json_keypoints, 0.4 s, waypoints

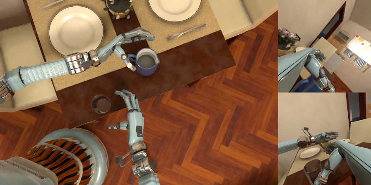R 421 -194 121, -6 79 -61, 98 17 12, 108, tips 16 23 126, 25 156 127, 7 156 127, -12 156 122, -28 155 103. L 652 -199 175, -12 -98 -17, -99 13 -4, 108, tips 16 -23 126, 25 -155 127, 7 -155 127, -11 -156 122, -28 -156 103. Camera 399 -297 1148, 12 5 -99, 40 -92 0
{"right": {"points": [427.9, -288.3, 194.6, 358.0, -204.4, 113.5, 483.2, -182.8, 129.1], "thumb": [16.4, 22.7, 126.5], "index": [24.9, 155.7, 127.3], "middle": [6.5, 155.6, 127.3], "ring": [-11.7, 156.5, 122.4], "little": [-28.0, 155.3, 103.4]}, "left": {"points": [666.5, -81.8, 196.2, 588.6, -190.9, 173.1, 715.4, -207.4, 177.8], "thumb": [16.1, -22.9, 126.3], "index": [24.9, -155.2, 127.3], "middle": [6.5, -155.1, 127.3], "ring": [-11.4, -155.9, 122.4], "little": [-28.0, -155.7, 103.1]}}

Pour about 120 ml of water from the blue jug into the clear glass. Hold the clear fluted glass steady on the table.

{"right": {"points": [426.6, -277.8, 185.4, 356.7, -194.0, 104.3, 481.9, -172.3, 119.8], "thumb": [16.3, 21.6, 126.4], "index": [24.8, 156.5, 127.3], "middle": [6.5, 155.5, 127.2], "ring": [-11.6, 156.6, 122.3]}, "left": {"points": [664.6, -81.7, 177.3, 586.7, -190.7, 154.1, 713.6, -207.2, 158.9]}}
